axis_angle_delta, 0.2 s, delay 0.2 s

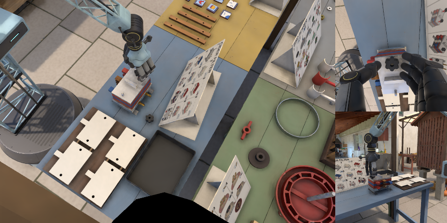R 694 316 151, 0 0 -100, 97 -25 0, 52, tips 0 -39 176, 30 36 178, 0 37 178, -30 36 178. Base. Camera 1105 -264 1222, -16 38 -91, 89 45 3

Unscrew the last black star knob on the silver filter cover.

position: 0.1 0.1 -0.8; rotation: -0.01 0.01 -1.00 48.6; gripper: 5.2; thumb: 0.0 0.0 0.0; index: 0.0 0.0 0.0; middle: 0.0 0.0 0.0; ring: 0.0 0.0 0.0
base: 0.0 0.0 0.0
